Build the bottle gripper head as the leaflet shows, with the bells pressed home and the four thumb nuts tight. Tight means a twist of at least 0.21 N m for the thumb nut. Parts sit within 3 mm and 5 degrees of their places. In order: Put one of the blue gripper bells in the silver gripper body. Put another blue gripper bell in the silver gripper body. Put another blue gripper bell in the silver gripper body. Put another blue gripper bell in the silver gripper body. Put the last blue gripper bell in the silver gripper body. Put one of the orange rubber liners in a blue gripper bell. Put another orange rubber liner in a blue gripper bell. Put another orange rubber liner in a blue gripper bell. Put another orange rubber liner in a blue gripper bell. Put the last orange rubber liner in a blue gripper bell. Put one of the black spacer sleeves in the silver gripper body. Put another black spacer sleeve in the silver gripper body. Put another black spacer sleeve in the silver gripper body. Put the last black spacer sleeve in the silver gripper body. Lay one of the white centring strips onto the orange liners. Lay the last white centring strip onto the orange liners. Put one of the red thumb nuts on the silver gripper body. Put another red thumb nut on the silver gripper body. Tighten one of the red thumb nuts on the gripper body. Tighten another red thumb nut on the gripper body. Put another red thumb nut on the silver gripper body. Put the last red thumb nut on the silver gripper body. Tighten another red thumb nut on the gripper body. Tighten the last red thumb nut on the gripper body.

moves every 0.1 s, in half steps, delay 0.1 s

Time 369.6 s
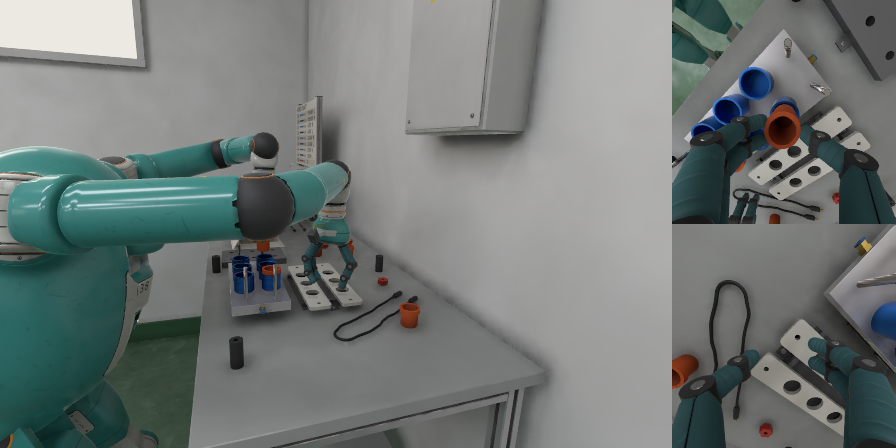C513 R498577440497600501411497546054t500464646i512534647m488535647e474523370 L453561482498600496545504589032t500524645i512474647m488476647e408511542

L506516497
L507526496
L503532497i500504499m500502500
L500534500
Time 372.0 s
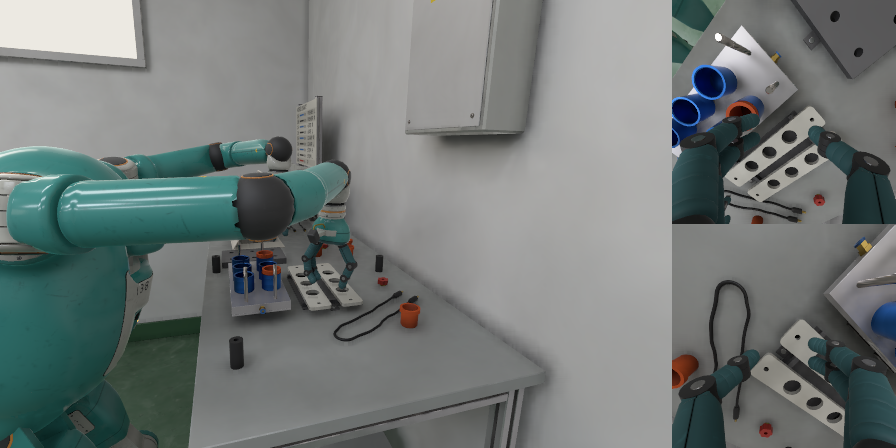C513 R498577440497600501411497546054t500464646i512534647m488535647e474523370 L461564498498600496546505589054t500536646i512465647m488466647e403514546

L547522597
L547524597
L546524596
L544524594
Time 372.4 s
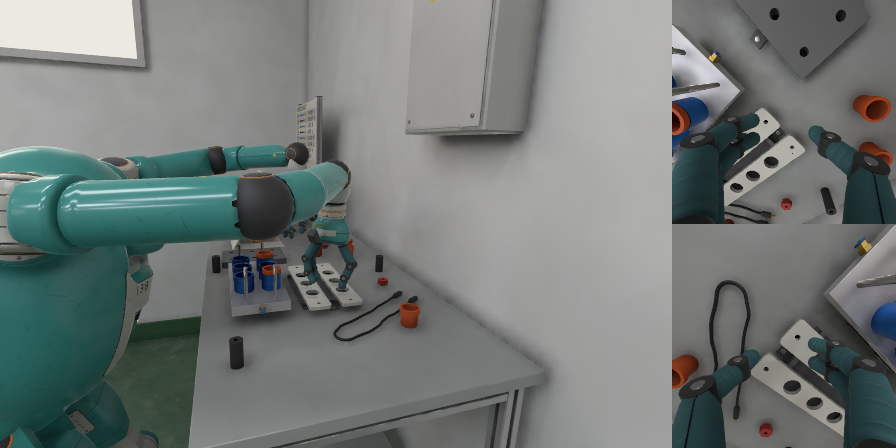C513 R498577440497600501411497546054t500464646i512534647m488535647e474523370 L471568520498600495546505589054t500536646i512465647m488465647e402517547

L544524594
L547524597504500499500
L543522587
L537518571
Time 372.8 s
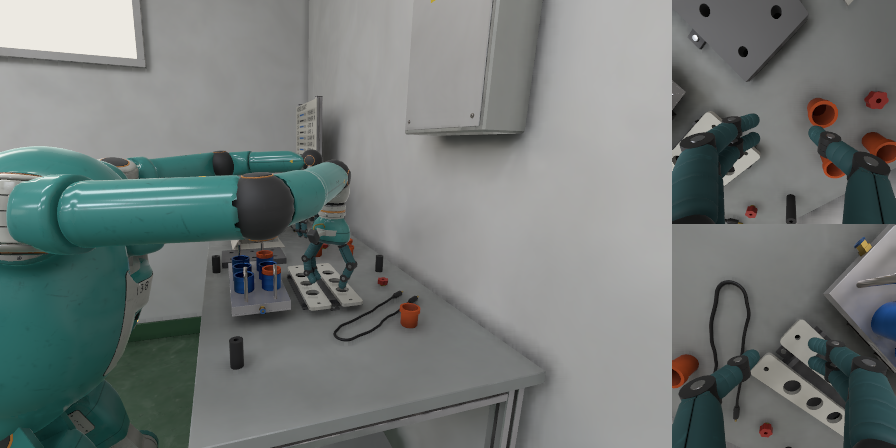C513 R498577440497600501411497546054t500464646i512534647m488535647e474523370 L481573541498600495546505589054t500536646i512465647m488465647e408521544

L524512548
L512504519
hold
L501500499
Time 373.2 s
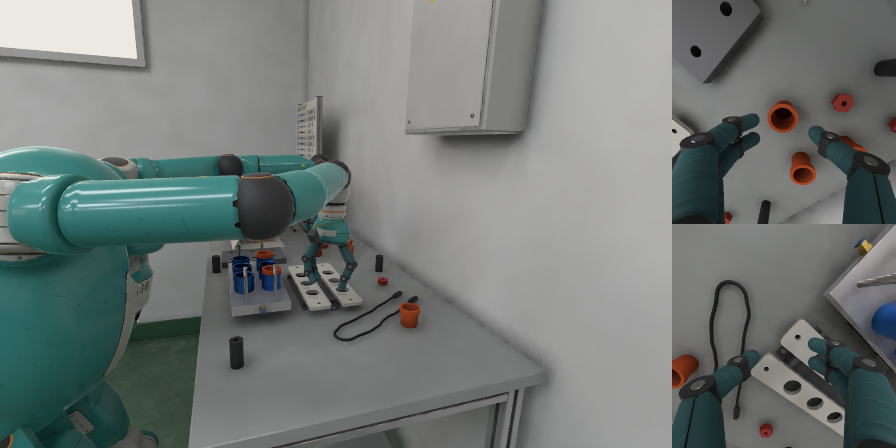C513 R498577440497600501411497546054t500464646i512534647m488535647e474523370 L486576553498600496546504589054t500536646i512465647m488465647e414522538

hold
L501508499
L500520497
L500530494
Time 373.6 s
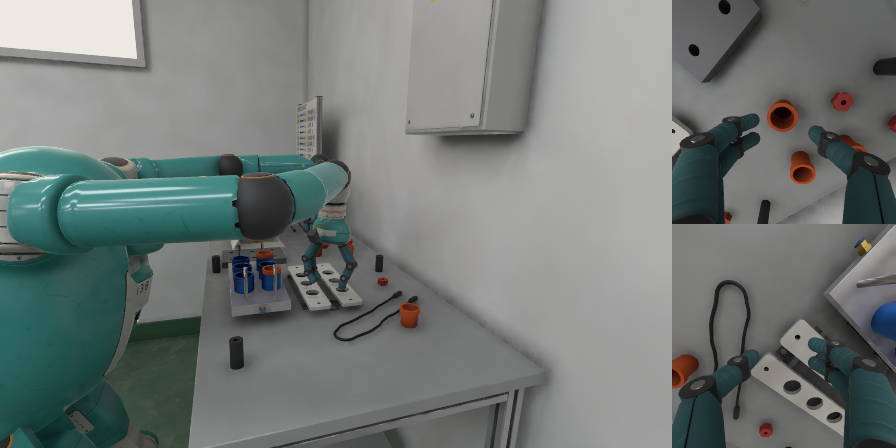C513 R498577440497600501411497546054t500464646i512534647m488535647e474523370 L486576552499600497546504589054t500536646i512465647m488465647e414523538

L499534496
L500534497
L500534500
L500528500t500491500i500509500m500506500
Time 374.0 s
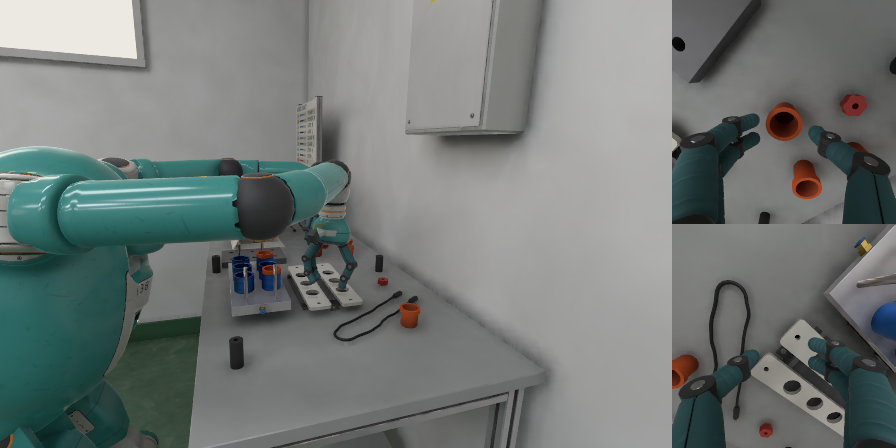C513 R498577440497600501411497546054t500464646i512534647m488535647e474523370 L486583552499600497546504589054t500536646i512465647m488465647e414526539

L500514500t500489500i500511500
Lt500495500i500506500
Lt500498500m500506500
Lt500494499i500505499m500504499
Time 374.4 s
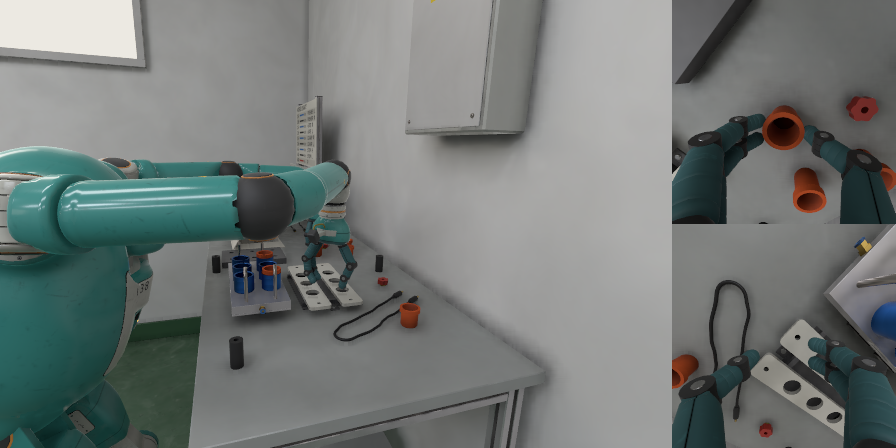C513 R498577440497600501411497546054t500464646i512534647m488535647e474523370 L486587552499600497546504589041t500529646i512472647m488471647e414528539

Lt500482494i500514496m500512496
Lt500473490i500521493m500518494
Li500521493
Lt500483494i500517495m500513496
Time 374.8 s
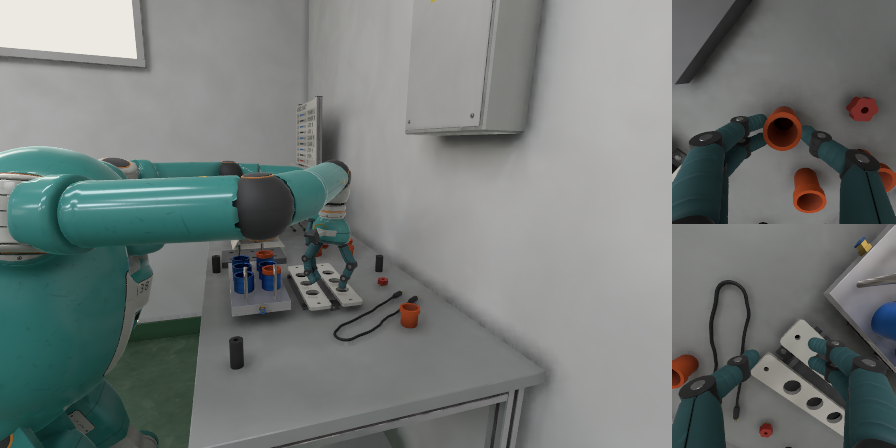C513 R498577440497600501411497546054t500464646i512534647m488535647e474523370 L486587552499600497546504589032t500524644i512475646m488475646e414528539

R515500489 L496484496t500493498i500509498m500506499
R543500473 L492460488t500498500i500504500m500501500
R567500458 L480444469t500500501i500502500m500499501
R582500448 L465442446t500501501i500501500m500498501
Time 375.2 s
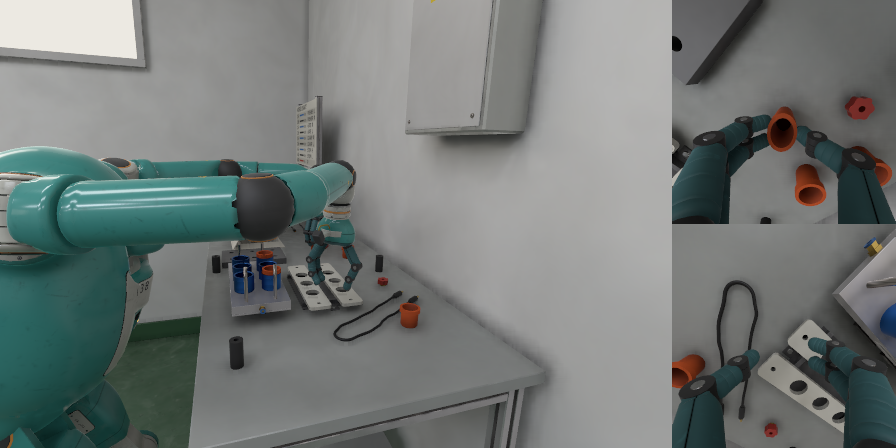C513 R502577438497600501411497546054t500464646i512534647m488535647e474523369 L485583550499600497546504589025t500520644i512478646m488478645e412526540

R588500442 L451444431t500501500i500501500
R591500443 L447446426497500500500t500501500m500499500e454464530
R584500446 L446450425t500497500i500503500m500502500
R569498457 L446450425t500497500m500501500
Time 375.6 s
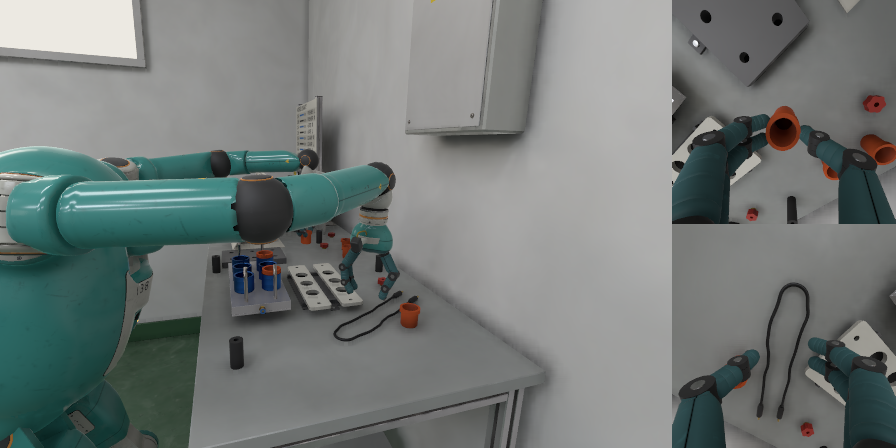C513 R524577424496600501411496546054t500464646i512534647m488535647e474524371 L474569535499600497546503589031t500524645i512477647m488476646e400517548

R547500471 L446448425t500497499i500503499
R521500487 L446448425t500498499i500503499
L446448422m500501500
L447448424
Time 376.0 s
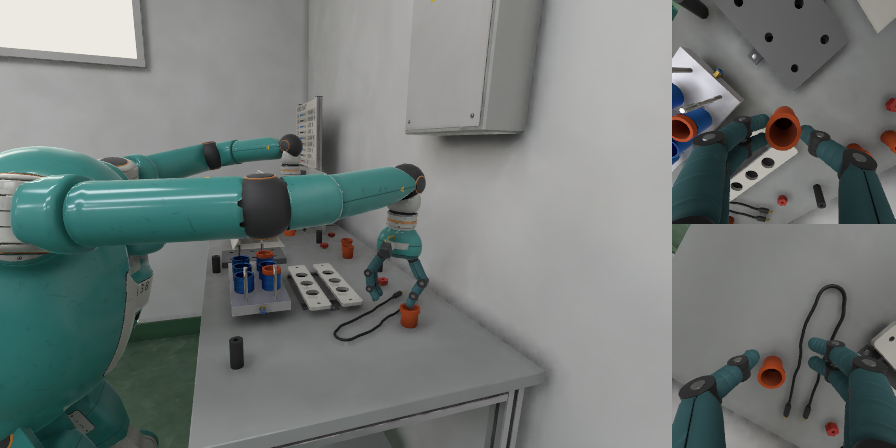C513 R532577419496600501411496546054t500464646i512534647m488535647e474524374 L464560520499600497546503589032t500525646i512476647m488476647e396512550

R500500500500500500500 L446454422i500503500m500501500
L445462421499498501500
L442474418m500501500
L441492416i500503499e506482492
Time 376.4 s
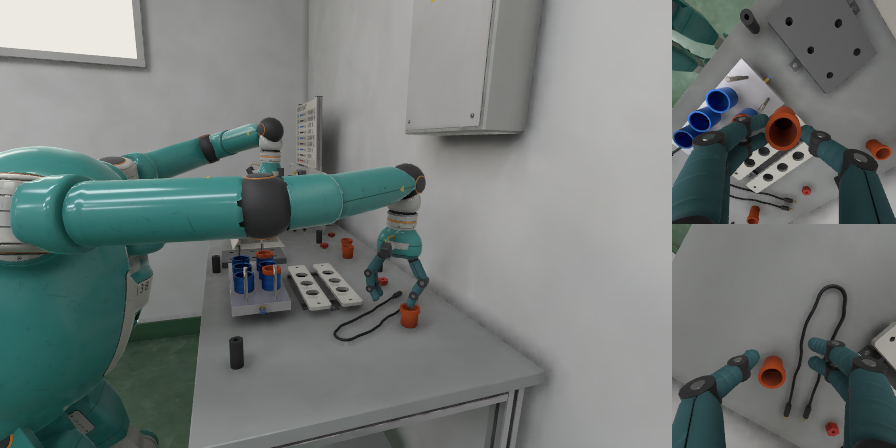C513 R532577419497600501411497546054t500464646i512534647m488535647e474523374 L452550503499600497546503589033t500525646i512476647m488476647e395507549

L439508415t500498500e512486489
L439520415497500500500m500501500e519494485
L441526416e526498482
L442530418e535498476
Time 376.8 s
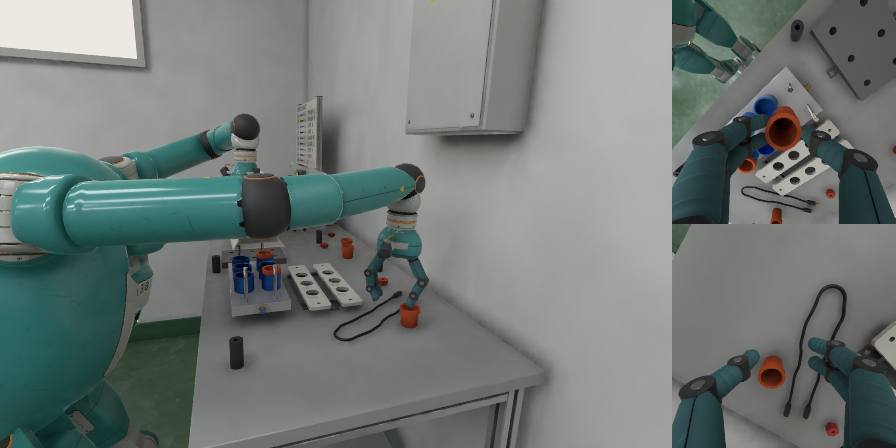C513 R532577419497600501411497546054t500464646i512534647m488535647e474523374 L439551484499600497545503589033t500526646i512476647m488475647e398504547

L447532426e538500474
L459534443t500497499e535508476
L475528463e525506480
L488514484
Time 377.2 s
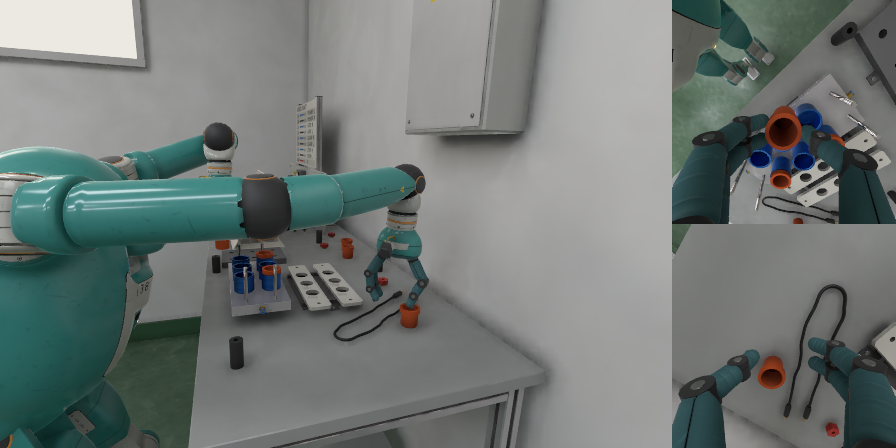C513 R532577419497600501411497546054t500464646i512534647m488535647e474523374 L428558468499600497545503589034t500526646i512476647m488475647e406504541

L497502497
L500500500499502501500
hold
hold
